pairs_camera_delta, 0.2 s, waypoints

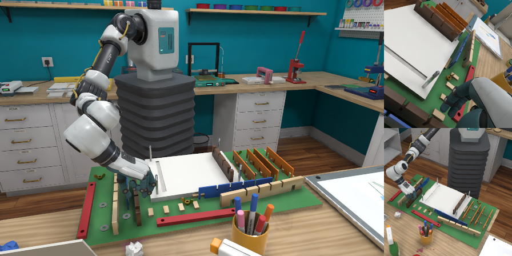R -155 180 689, -2 92 39, 96 -9 26, 26, tips 15 26 124, 24 67 126, 6 67 125, -10 40 66, -21 39 60. Base. Camera 522, 2 -92 -39

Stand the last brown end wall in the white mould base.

position x=+0 y=+7 z=+3 rotation rx=-0.4 ry=+0.0 rz=+0.0 grip=-1 thumb thumb_x=+0 thumb_y=-1 thumb_z=+0 middle middle_x=+0 middle_y=+1 middle_z=+0 ring ring_x=+0 ring_y=+0 ring_z=+0 little little_x=+0 little_y=+0 little_z=+0
